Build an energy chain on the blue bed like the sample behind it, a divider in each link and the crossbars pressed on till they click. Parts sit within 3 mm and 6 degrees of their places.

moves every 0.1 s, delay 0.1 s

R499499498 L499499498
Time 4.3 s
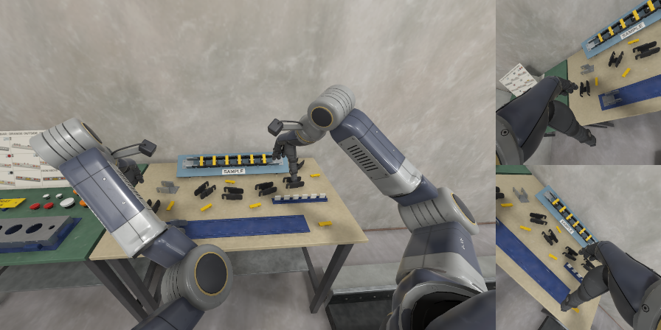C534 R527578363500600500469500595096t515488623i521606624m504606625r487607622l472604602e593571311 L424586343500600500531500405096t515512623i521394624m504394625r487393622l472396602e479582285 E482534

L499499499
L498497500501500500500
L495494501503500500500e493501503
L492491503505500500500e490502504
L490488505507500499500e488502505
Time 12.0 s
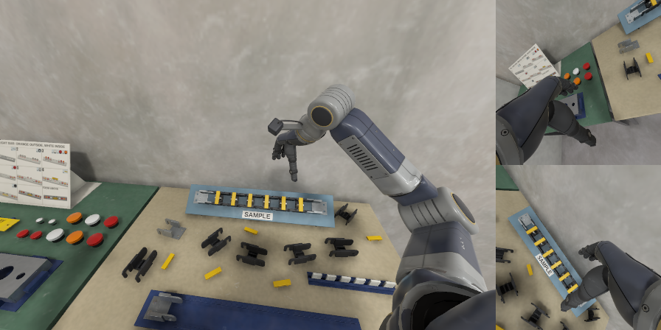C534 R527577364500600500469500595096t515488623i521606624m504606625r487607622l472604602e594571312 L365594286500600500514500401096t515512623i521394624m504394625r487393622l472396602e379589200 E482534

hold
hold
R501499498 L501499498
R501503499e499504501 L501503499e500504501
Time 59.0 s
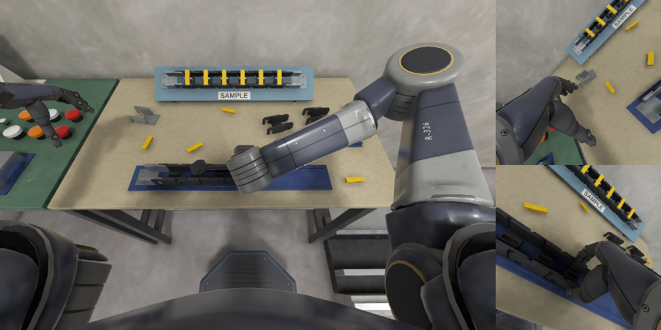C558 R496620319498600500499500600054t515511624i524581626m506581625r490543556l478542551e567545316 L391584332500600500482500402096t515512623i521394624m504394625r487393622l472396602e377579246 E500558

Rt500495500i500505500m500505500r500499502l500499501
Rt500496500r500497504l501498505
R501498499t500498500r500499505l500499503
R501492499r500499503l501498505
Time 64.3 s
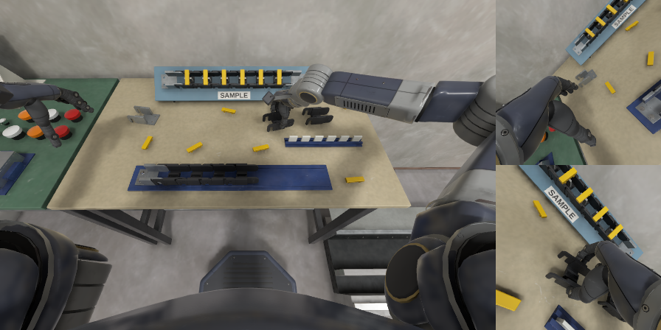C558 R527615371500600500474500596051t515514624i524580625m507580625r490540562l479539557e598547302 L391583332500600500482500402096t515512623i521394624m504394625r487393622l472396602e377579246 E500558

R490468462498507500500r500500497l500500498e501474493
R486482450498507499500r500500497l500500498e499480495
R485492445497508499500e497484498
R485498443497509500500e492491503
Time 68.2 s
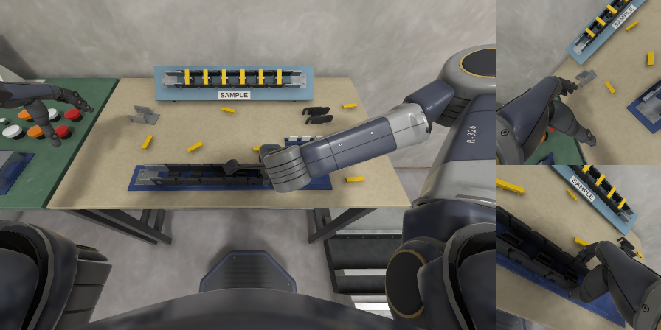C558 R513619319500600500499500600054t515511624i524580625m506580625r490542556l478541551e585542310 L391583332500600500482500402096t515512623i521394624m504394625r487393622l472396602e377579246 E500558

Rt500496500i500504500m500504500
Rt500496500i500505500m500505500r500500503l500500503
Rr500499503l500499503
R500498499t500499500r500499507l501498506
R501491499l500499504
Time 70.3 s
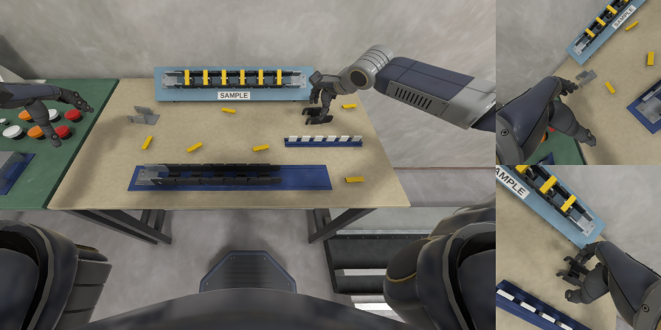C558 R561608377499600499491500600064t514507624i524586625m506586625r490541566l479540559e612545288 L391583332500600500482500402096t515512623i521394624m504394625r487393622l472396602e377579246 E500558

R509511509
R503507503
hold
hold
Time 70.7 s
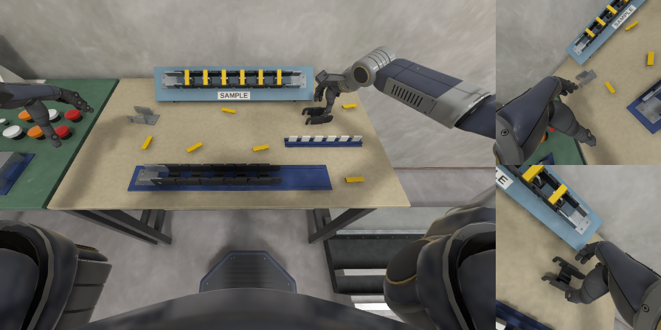C558 R566612383500600500491500600064t514507624i524586625m506586625r490541566l479540559e611550290 L391583332500600500482500402096t515512623i521394624m504394625r487393622l472396602e377579246 E500558

hold
R501506499
R501512499
R500515499e498506503
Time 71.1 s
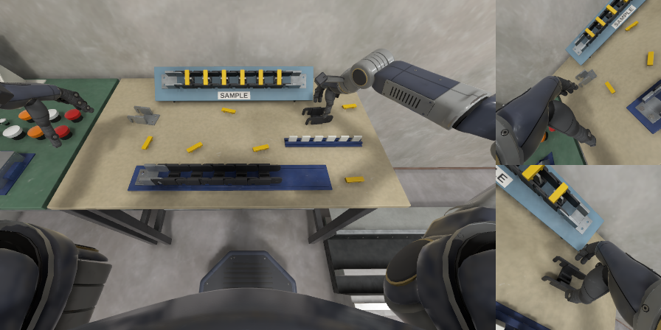C558 R566614383500600500491500600064t514507624i524586625m506586625r490541566l479540559e611550291 L391583332500600500482500402096t515512623i521394624m504394625r487393622l472396602e377579246 E500558

R500515499e498507503
R500512499e499505501
R500509498
hold
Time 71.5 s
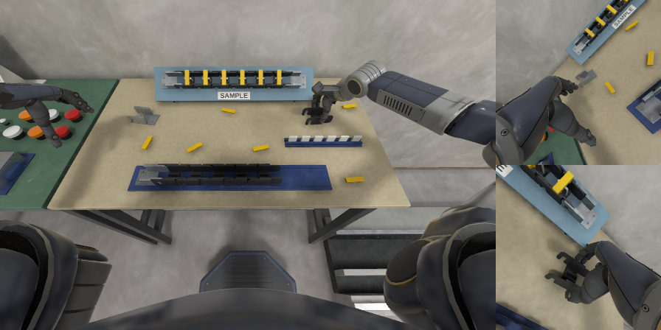C558 R566620383500600500491500600064t514507624i524586625m506586625r490541566l479540559e611553291 L391583332500600500482500402096t515512623i521394624m504394625r487393622l472396602e377579246 E500558

hold
R501500499
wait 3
Rt501505500i500495500m500495500
R500500499
Rt500505500i500495500m500495500
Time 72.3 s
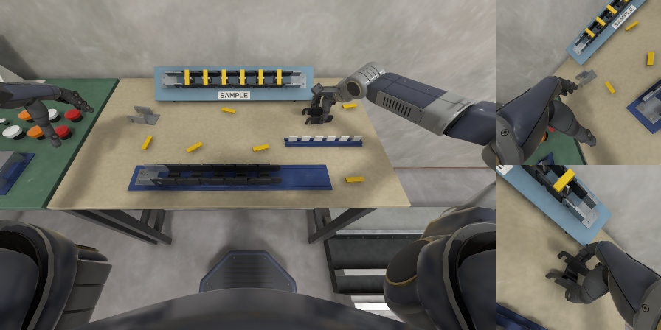C558 R566621383500600500491500600059t515509624i524584625m506584625r490541566l479540559e611553291 L391583332500600500482500402096t515512623i521394624m504394625r487393622l472396602e377579246 E500558

Rt500504500i500495500m500495500
R501500499t500504500i500495500m500495500
Rt500501500i500499500m500499500
Rt500509499i500497499m500497499r500500499l500500499
Rt501517498i499494499m500494498r500500497l500500497
Rt501521497i499491499m500491498
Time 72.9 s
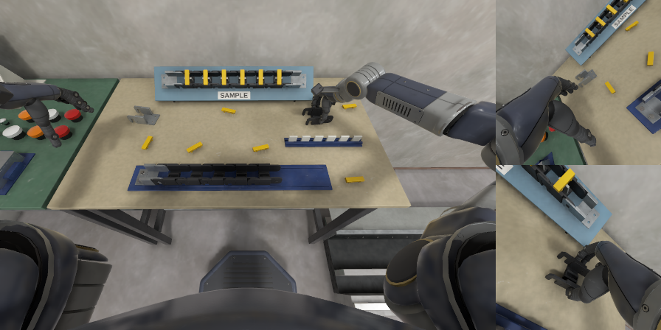C558 R566621383500600500491500600053t515512624i524580625m506580625r490541565l479540559e611553291 L391583332500600500482500402096t515512623i521394624m504394625r487393622l472396602e377579246 E500558

R500498499r500500497l500500498
R500491499t501521497i499489499m499489498r500500497l501500498
R499482498l501501498
R496471492r500500497l500501498
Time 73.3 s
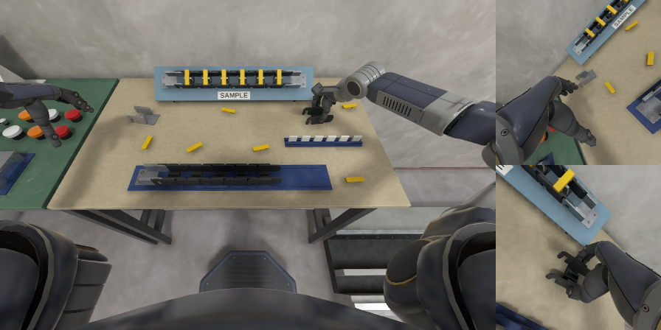C558 R566619383500600500491500600050t515513624i524579625m506579625r490541561l479540555e611552291 L391583332500600500482500402096t515512623i521394624m504394625r487393622l472396602e377579246 E500558

R492464483499501500500e503478494
R484468471498501500500r500501497l500500498e504475491
R478479460498502500500e505477488
R474490454498502500500m500490498l500501498e507491488
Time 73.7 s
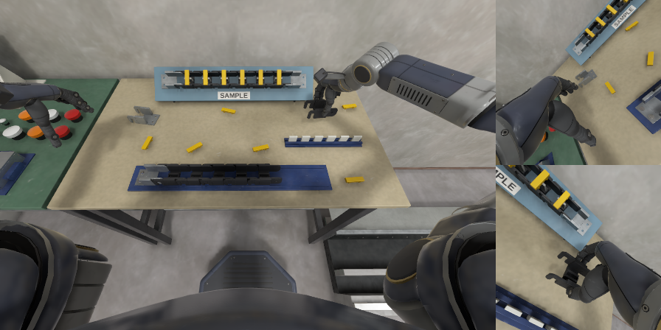C558 R562607376500600499492501600050t515513624i523579625m506579625r491541558l479541553e612544288 L391583332500600500482500402096t515512623i521394624m504394625r487393622l472396602e377579246 E500558

R474497452498502500500r499501498e507503491
R474500452498502500500e504500494
R473500452497502500500e501497498
R473500452497502500500e501508502
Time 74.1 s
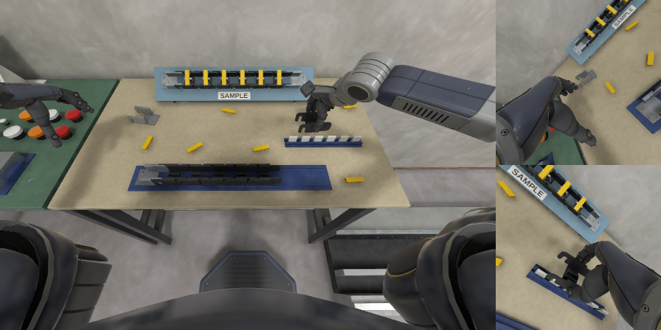C558 R551604355500600497495503600050t515513624i523579625m506579625r490542556l478542551e615541283 L391583332500600500482500402096t515512623i521394624m504394625r487393622l472396602e377579246 E500558

R473500452497502500500e499509506
R473500452498502501500e493502510
R473501453498502500500e490497515
R476504458498501500500e488498517
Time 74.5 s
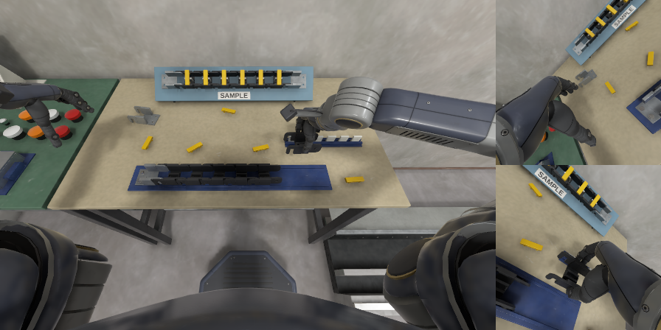C558 R539604334500600494498506600050t515513624i523579625m506579625r490542556l478542551e614543285 L391584332500600500482500402096t515512623i521394624m504394625r487393622l472396602e377579246 E500558

R481507466e487501517
R488511479e489505514
R495513490499500500500e493507509
R499508496e496505504
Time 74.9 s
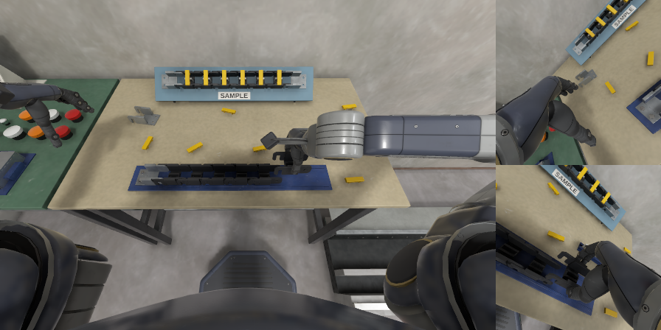C558 R530608320500600492499508600050t515513624i523579625m506579625r490542556l478542551e609544293 L391584332500600500482500402096t515512623i521394624m504394625r487393622l472396602e377579246 E500558

R500502498499500500500e500500501
hold
hold
R501500500500500501500
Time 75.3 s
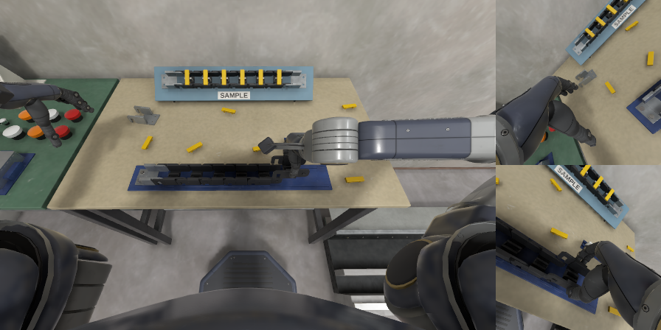C558 R530609319500600491499509600050t515513624i523579625m506579625r490542556l478542551e608544293 L391583332500600500482500402096t515512623i521394624m504394625r487393622l472396602e377579246 E500558

R502501501
R501502500
R500503499
hold
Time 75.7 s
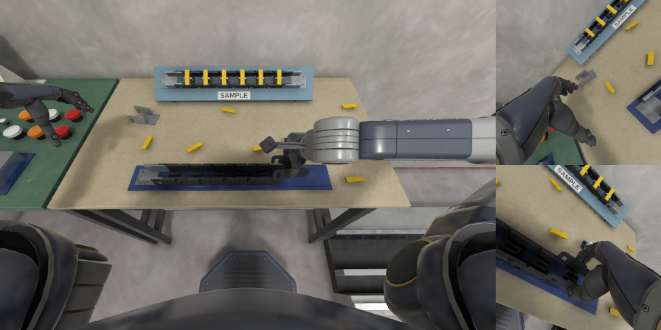C558 R530610320499600491499509600050t515513624i523579625m506579625r490542556l478542551e609545292 L391583332500600500482500402096t515512623i521394624m504394625r487393622l472396602e377579246 E500558

R501501498501501500500
R501502497503501500500
R501504496505500500500
R501506497506500500500
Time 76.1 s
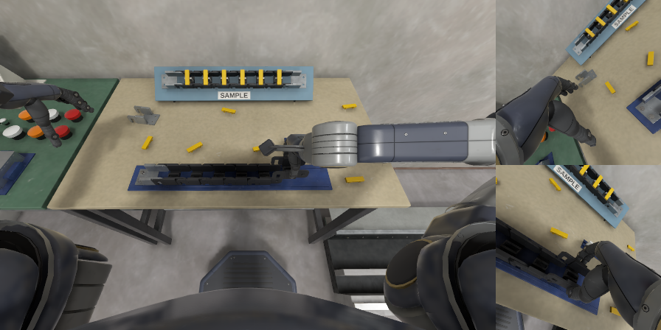C558 R530611319499600493500507600050t515513624i523579625m506579625r490542556l478542551e609545293 L391583332500600500482500402096t515512623i521394624m504394625r487393622l472396602e377579246 E500558

R501508498505500500500
R501510499503500500500
R501512500
R500512499
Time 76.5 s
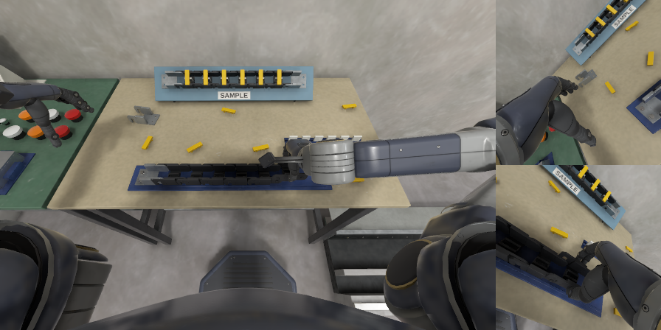C558 R530615319499600500500500600050t515513624i523579625m506579625r490542556l478542551e608548294 L391583332500600500482500402096t515512623i521394624m504394625r487393622l472396602e377579246 E500558

R500510499
R501506499
R501504499e499499501
hold
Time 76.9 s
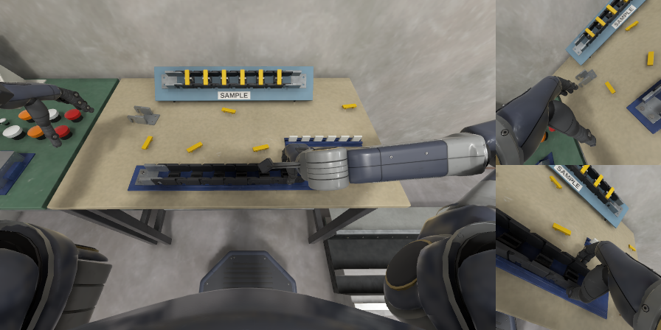C558 R530619319499600500500500600050t515513624i523579625m506579625r490542556l478542551e608551295 L391583332500600500482500402096t515512623i521394624m504394625r487393622l472396602e377579246 E500558

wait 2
R501499499t500511499i500495500m500495499
Rt500501500i500500501m500499500
Rt500499500i500501500m500501500
R500499499t500497500i500503500m500503500
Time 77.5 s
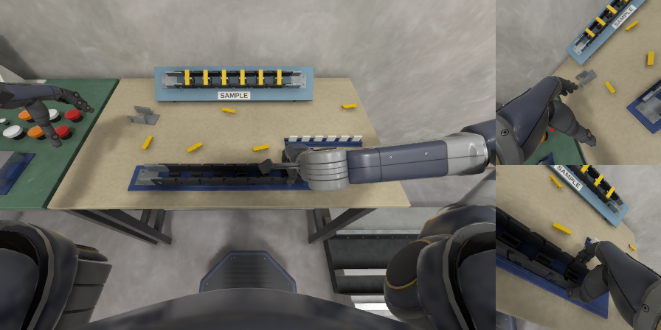C558 R530620319499600500500500600053t515512624i524580626m506580625r490542556l478542551e608551295 L391584332500600500482500402096t515512623i521394624m504394625r487393622l472396602e377579246 E500558

Rt500497500i500504499m500504500
Rt500495500i500505500m500505500r500499502l500499501
Rt500497500r500498506l500498504
Rr500499505l500499503
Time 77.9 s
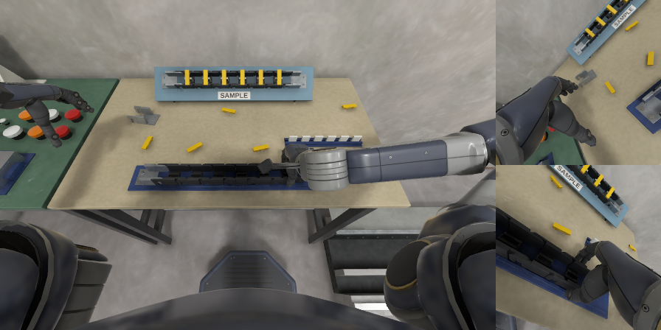C558 R530619319499600500500500600062t515508624i524585625m506585625r490541557l478541552e608551295 L391583332500600500482500402096t515512623i521394624m504394625r487393622l472396602e377579246 E500558

Rl501499505 Lr500502500
Rr500500502l501499504 Li501500500m501500500r500520501l501508504
R501499499r500500502l501499504 Li502500500r501551487l503537506
Rr500500502l500500502 Li502500500m502500500r502561457l507561486
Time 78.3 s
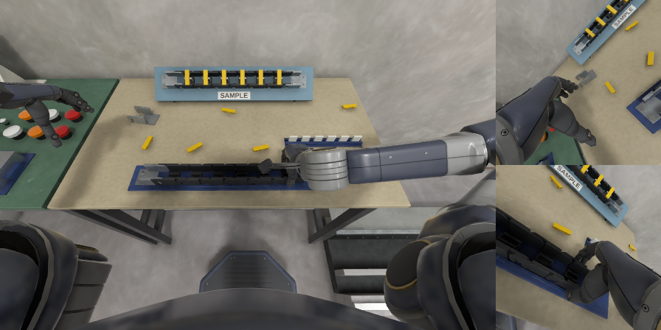C558 R530619319499600500500500600064t514507624i524586626m506586625r490540562l479539558e608551295 L391583332500600500482500402096t515512623i522395624m505394625r488408623l473402605e377579246 E500558

Rr500500502 Lr502540448l506552460
Rr500500502l500500501 Lr502513464l504525456
Rr500500502 Lr501501488l500503475
Lr500500498l500500492
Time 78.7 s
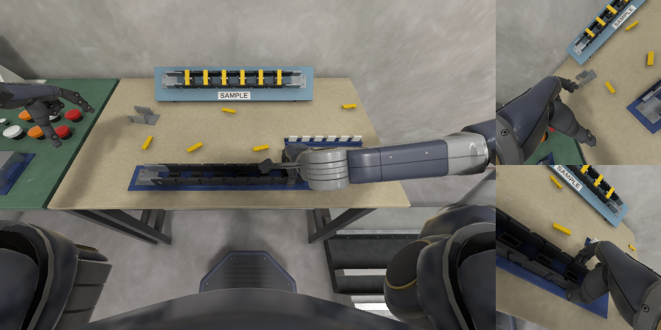C558 R530619319499600500500500600064t514507624i524586626m506586625r490540565l478539559e608551295 L391583332500600500482500402096t515512623i523394624m506394625r490460570l479462567e377579246 E500558

R501499499 L501500500t500496501i500507501m500504500r500500496l500499495
R501491499 L502502506t500488501i500515501m500512500
R502482499 L504505514i501514500m500512500
R512472501500499500500 L507510525t500487500i501511500m500512500
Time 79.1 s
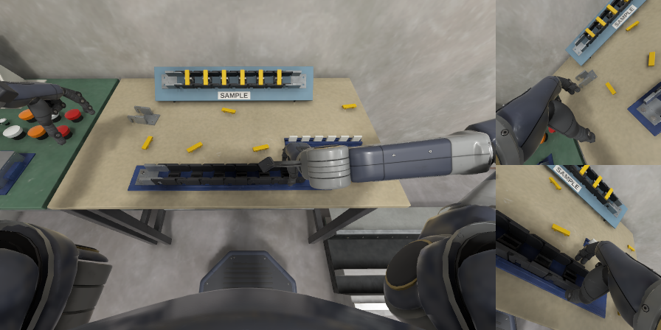C558 R531615319499600500500500600064t514507624i524586626m506586625r490540566l478539560e608549294 L391585335500600500482500402080t515502624i523409625m506404625r490460566l478461560e377579248 E500558

R524465503500498500500e528473461 L509514535t500495500m500505500
R538468505500497501500e535483440 L511517542t500494500m500505500
R549475506500497500500e537503428 L511518545t500496500m500501500
R555481507500497500500 L512518547501499501500t500488500i499505500m500505500r500499498l501500499
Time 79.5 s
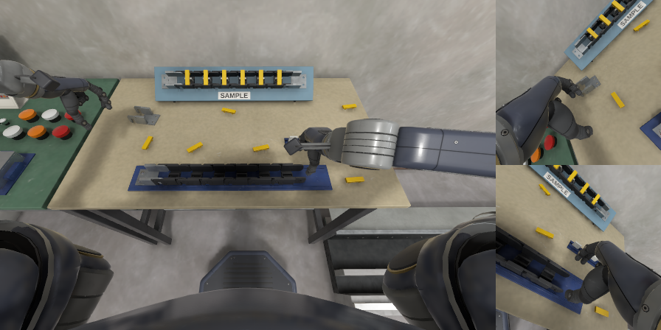C558 R546602321499600500497500600064t515507624i524586626m506586625r490540566l478539560e622543270 L395592353500600499482499402066t515494624i524414626m506411625r490460566l478461560e379579262 E500558

R556484508500496500500 L511519547t500497500i499501500m500502500r500499500l501500500e511497535
R556484508500496500500 L510521547501499500500t500502500i500499500m500502500r500500501e513497534
R555484507500496500500 L509522545e515498534
R555484507501496500500 L509524538
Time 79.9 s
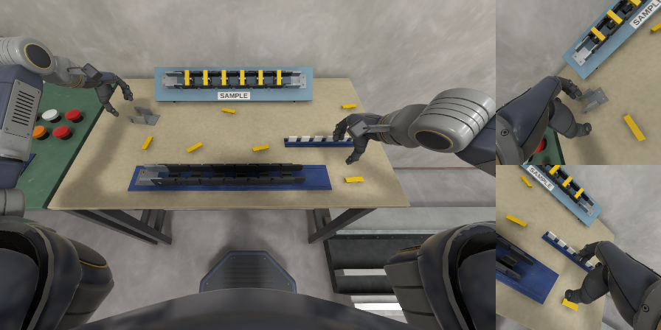C558 R570595325499600500491500600064t515507624i524586626m506586625r490540566l478539560e627545241 L400602374500600499483499401063t515492624i524415626m506413625r490460566l479461559e385578277 E500558

R555484507501496499500 L507524529t500501500i500499500
R556485507500496499500 L504520517
R555485507500496499500e499508488 L501515506
R550486506500497499500e499503496 L500509500
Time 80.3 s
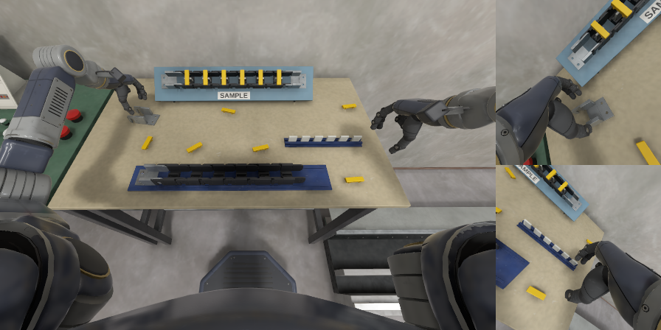C558 R591589328499600500486500599064t515507624i524586626m506586625r490540566l478539560e627549231 L401610383500600500484500401064t515493624i524414626m506414625r490460566l479461560e389579283 E500558

R543487505500498499500e500502502
R532490504e501504504 L499499499
R521494503500499500500e501502505
R510497501e500498504
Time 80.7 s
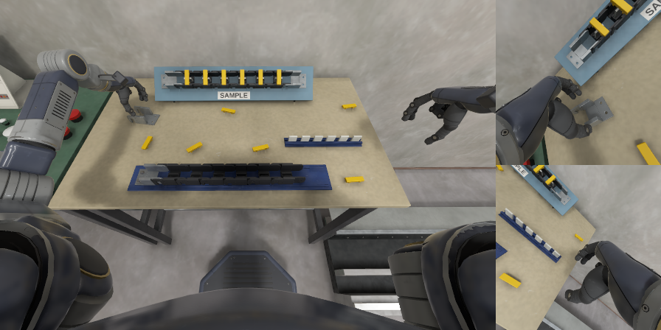C558 R609584331499600500483500599064t515507624i524586626m506586625r490540566l478539560e626551231 L401612383500600500484500401064t515493624i524414626m506414625r490460566l479461560e389581283 E500558

Re500498503
hold
R500499499
hold
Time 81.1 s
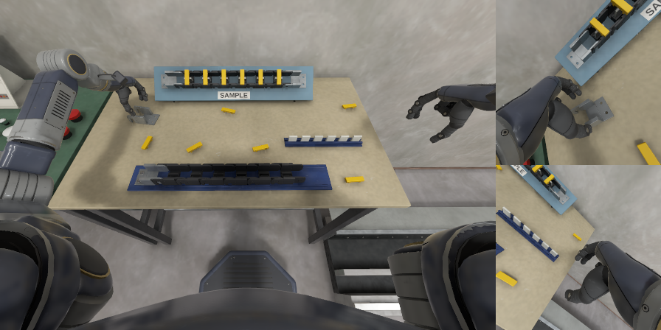C558 R610584331499600500483500598064t515507624i524586626m506586625r490540566l478539560e627550231 L401611383500600500484500401064t515493624i524414626m506414625r490460566l479461560e389580283 E500558

hold
L500506500
L499512500
L499516499
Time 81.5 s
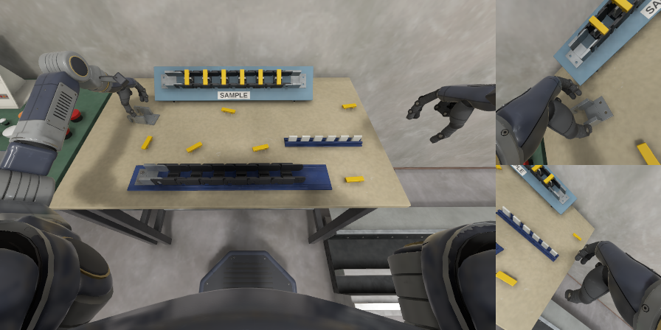C558 R610584331499600500483500599064t515507624i524586626m506586625r490540566l478539560e626550231 L401613383500600500484500401064t515493624i524414626m506414625r490460566l479461560e389581283 E500558

L499516499
L499513499
L500509499e501502499
Le500499500
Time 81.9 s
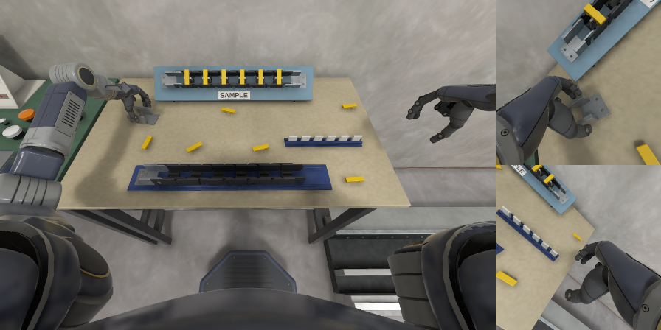C558 R610584331499600500483500599064t515507624i524586626m506586625r490540566l478539560e627550231 L401620383500600500484500401064t515493624i524414626m506414625r490460566l479461560e390584282 E500558

L499501499
L500500499
hold
L500499499t500496500i500503500m500504500
L500500499t500495500i500504500m500505500
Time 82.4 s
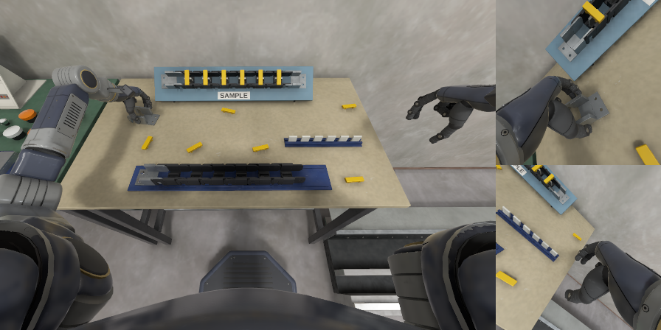C558 R610584331499600500483500599064t515507624i524586626m506586625r490540566l478539560e627550231 L401621383500600500484500401064t515493624i524414626m506414625r490460566l479461560e390585281 E500558

Lt500495500i500504500m500505500
L500500499t500495500i500505500m500505500
Lt500496500i500505500m500505500
Lt500501500i500505500m501500500
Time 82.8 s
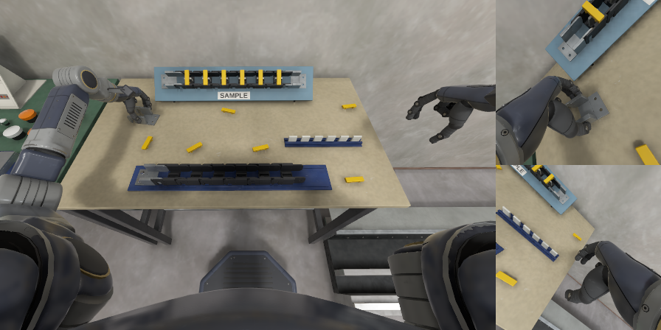C558 R610584331499600500483500599064t515507624i524586626m506586625r490540566l478539560e627550231 L401621383500600500484500401054t515488624i524419626m506419626r490460566l479461560e390585281 E500558

Lt500491499m500504499r500500499l500500499
Lt501480497i499507499m500508498r500500497l500500497
Lt502472495i499511498m499512497
Lr500500497l501500497
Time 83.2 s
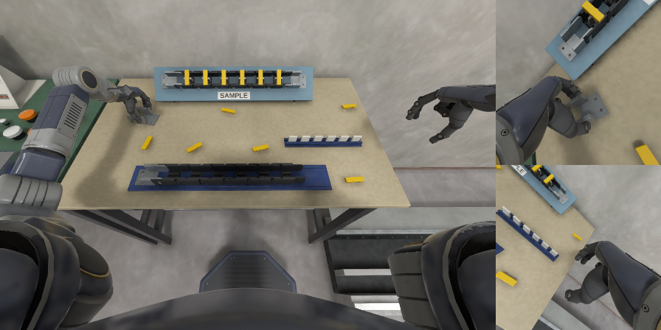C558 R610584331499600500483500599064t515507624i524586626m506586625r490540566l478539560e627550231 L401621383500600500484500401051t515486624i524420626m506420625r490460564l479461558e390585281 E500558

L500498499t502473495i499514498m500514497r500500497
L500490499r500500497l500500498
L502480498500499500500r500500497l500500498
L510467495
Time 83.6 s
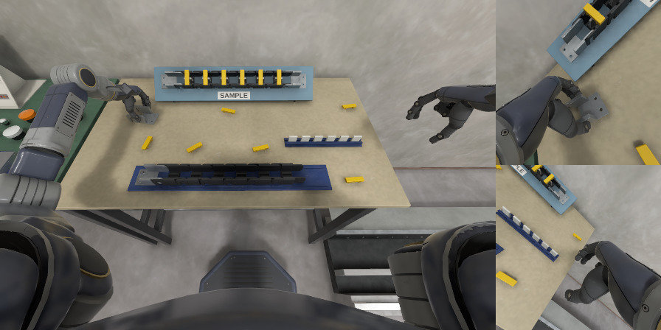C558 R610584331499600500483500599064t515507624i524586626m506586625r490540566l478539560e627550231 L401619383500600500484500401050t515486624i524421625m507421625r491460561l479461555e390584281 E500558

L520460490499499500500r500499497l500499498
L535467484499499500500e495488501
L547481479499499500500e497496498
L552492476499498500500r499499499l500499499e502502501
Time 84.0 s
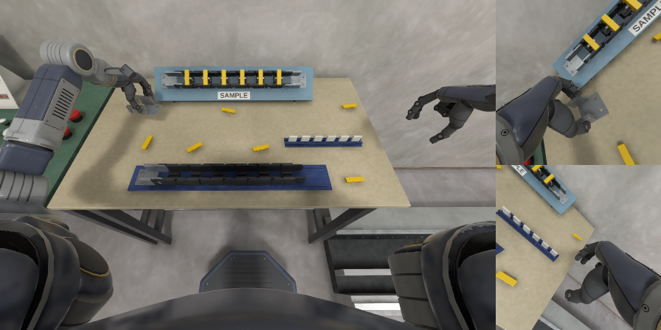C558 R610584331499600500483500599064t515507624i524586626m506586625r490540566l478539560e627550231 L413605378499600499485499401050t515486624i524421625m507421625r491459558l479460553e388579282 E500558

L554498476e505505504
L554500476499499500500e507504508
L554499476498499500500r500499499l500499499e509502512
L554499476498498500500e512501516
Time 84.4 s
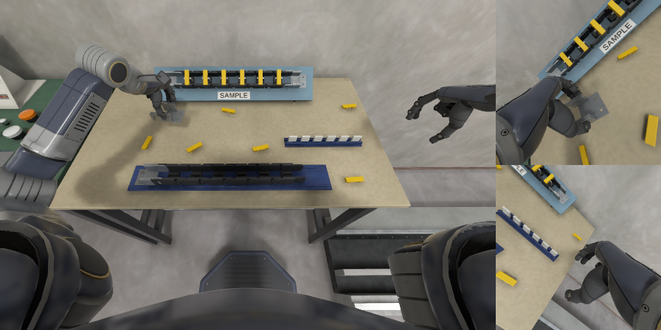C558 R610584331499600500483500599064t515507624i524586626m506586625r490540566l478539560e627550231 L437604368499600498488498401050t515486624i524421625m507421625r490458557l478459552e389581283 E500558

L554500475499498499500e515501518
L554500475499498499500e518500521
L554499476499498500500e522498525
L553499476498498500500e527496528
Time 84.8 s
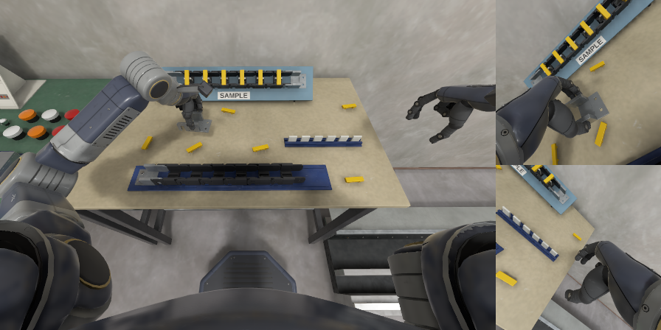C558 R610584331499600500483500599064t515507624i524586626m506586625r490540566l478539560e626550231 L461604357500600497491497400050t515486624i524421625m507421625r490458556l478458551e396581291 E500558

L553499476e531496528
L554499476499499500500e536496528
L553499476499498500500e541495527
L553499476499498500500e545495525
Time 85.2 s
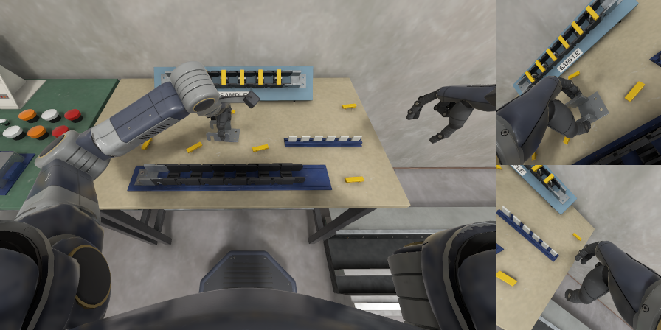C558 R610584331499600500483500599064t515507624i524586626m506586625r490540566l478539560e626550231 L485604347499600495493495400050t515486624i524421625m507421625r490458556l478458551e409580303 E500558

L553500475499498500500e548493523
L553500475499498500500
L553499476499499499500
L553499476499499499500
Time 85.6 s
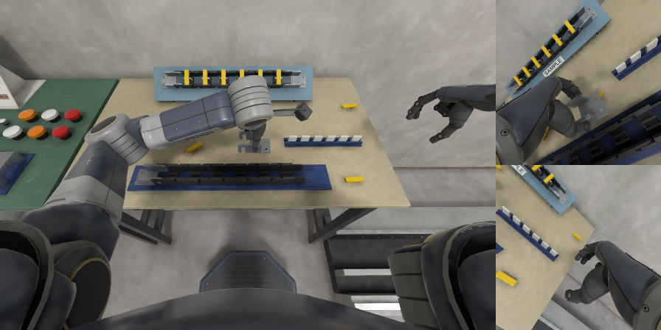C558 R610584331499600500483500599064t515507624i524586626m506586625r490540566l478539560e626550231 L508604336499600494497494400050t515486624i524421625m507421625r490458556l478458551e430577313 E500558

L553499476499498500500e556492505
L553499476e556490501
L551500476499499500500t503472494m499514497r500499499e553492496
L546503478499499499500e547495492
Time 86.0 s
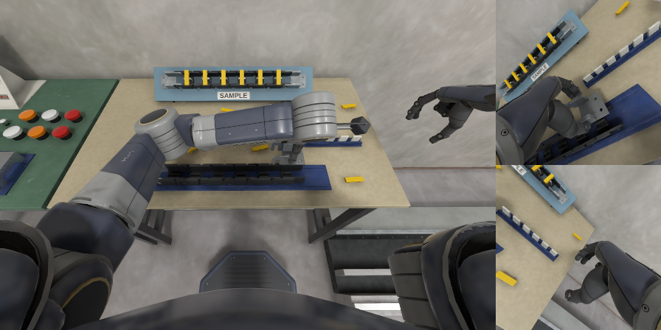C558 R610584331499600500483500599064t515507624i524586626m506586625r490540566l478539560e626550231 L535604325499600492499492400050t515486624i524421625m506421625r490458556l478458551e461573315 E500558

L539506481e539497490
L524510488
L511512494
R498499499 L502508498
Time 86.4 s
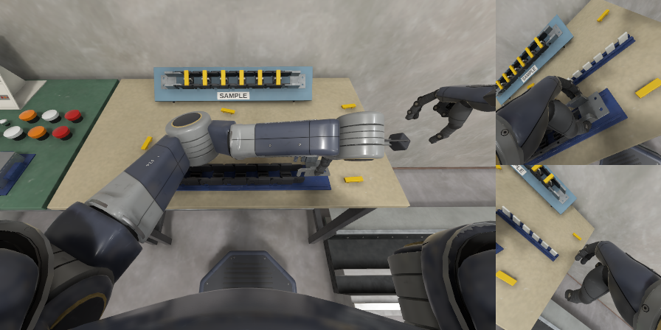C558 R610584331499600500483500599064t515507624i524586626m506586625r490540566l478539560e626550231 L547608320500600491500491400050t516486624i524421625m506421625r490457556l478458551e471573312 E500558

L499502499
hold
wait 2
L499499499500499500500
L498499499
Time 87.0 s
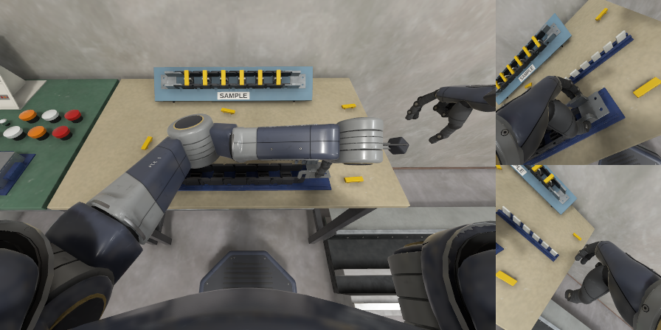C558 R610584331499600500483500599064t515507624i524586626m506586625r490540566l478539560e626550231 L547610319500600491499491400050t516486624i524421625m506421625r490457556l478458551e472575311 E500558

hold
L498499499t501473494
hold
hold
L498499500500502501500
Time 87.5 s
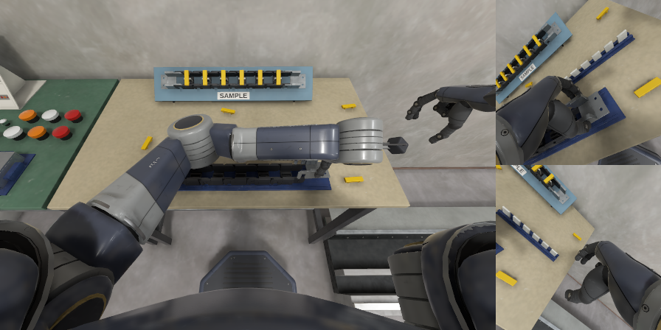C558 R610584331499600500483500599064t515507624i524586626m506586625r490540566l478539560e626550231 L547610319500600491500491400050t516486624i524421625m506421625r490457556l478458551e472575311 E500558

L498500501500502502500
L499501501500501501500
L499502499
hold
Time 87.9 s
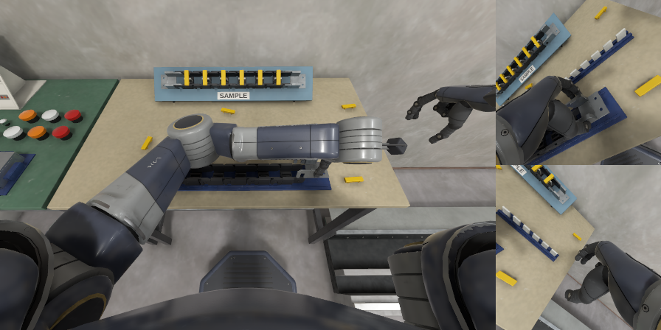C558 R610584331499600500483500599064t515507624i524586626m506586625r490540566l478539560e626550231 L547610320498600491498491400050t516486624i524421625m506421625r490457556l478458551e472574311 E500558

L499500498501500500500
L499501497503500500500
L499503496505500500500
L499506496505500500500
